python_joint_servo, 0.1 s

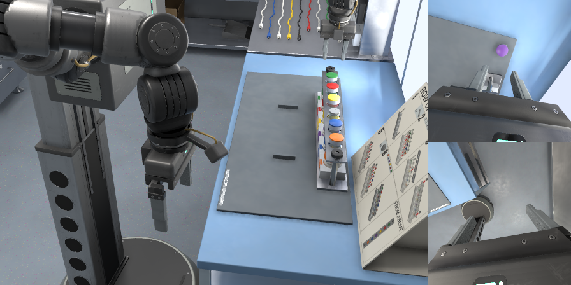R joints -18 125 19 117 -71 27 133, 394 -487 319, 0 0 -100, 0 -100 0, 110. L joints 99 46 -128 55 -67 23 19, 580 564 125, 0 0 -100, 99 14 0, 50. Torso joints 812. Base. Camera 651 -1112 915, -23 78 -58, 96 28 0
right.servo_j([-0.318, 2.173, 0.325, 2.050, -1.240, 0.474, 2.326])
right.gripper.move(0.110)
left.servo_j([1.735, 0.798, -2.235, 0.952, -1.174, 0.404, 0.339])
left.gripper.move(0.050)
torso.move(0.812)
base.move(0.000, 0.000, 0.000)

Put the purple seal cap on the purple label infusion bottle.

right.servo_j([-0.322, 2.172, 0.324, 2.050, -1.237, 0.470, 2.326])
left.servo_j([1.609, 0.772, -2.223, 0.795, -1.109, 0.439, 0.261])
torso.move(0.813)
